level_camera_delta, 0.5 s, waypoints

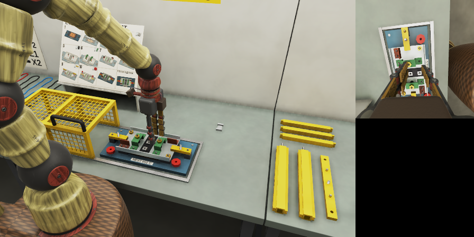R -96 667 797, 1 100 0, -37 1 -93, 41. Camera 1603, -1 60 80, 100 2 0

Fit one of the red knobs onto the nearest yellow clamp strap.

R458501504499421501501
